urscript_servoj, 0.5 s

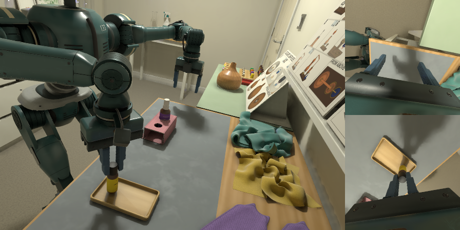R joints 106 45 -105 90 -79 87 -116, 508 -242 81, 0 0 -100, -34 -94 0, 20. L joints 107 70 -98 121 -81 94 -24, 373 293 92, 0 0 -100, 97 26 0, 87. Torso joints 255. Base. Camera 778 -489 412, -44 77 -47, 82 55 14
servoj([1.8449, 0.7790, -1.8278, 1.5675, -1.3773, 1.5134, -2.0327]) # right
rq_move(209) # right
servoj([1.8616, 1.2218, -1.7128, 2.1173, -1.4205, 1.6341, -0.4182]) # left
rq_move(54) # left
set_torso([0.255])
set_base([0.000, 0.000, 0.0000])

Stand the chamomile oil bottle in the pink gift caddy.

servoj([1.9210, 0.6185, -1.7515, 1.5995, -1.2877, 1.5925, -1.8339]) # right
rq_move(229) # right
set_base([0.000, 0.000, 0.0001])
